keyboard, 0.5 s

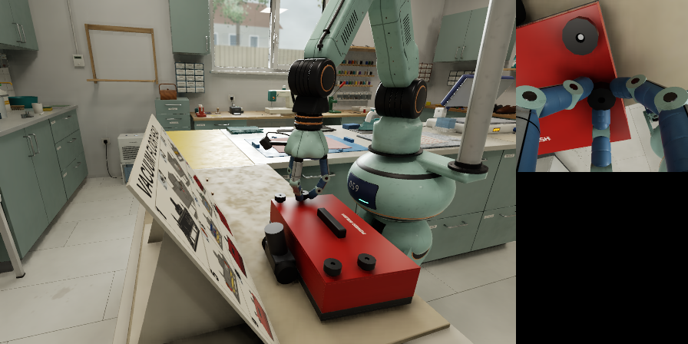R 110 250 580, 0 100 0, 53 0 85, 19, tips 0 -18 146, 14 9 146, -16 8 146. Base. Camera 353, 1 33 94, 100 -2 0

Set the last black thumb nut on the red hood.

> d1 r1 s1 q18 z17 thumb 0 -17 4 index 21 8 6 middle -20 12 7
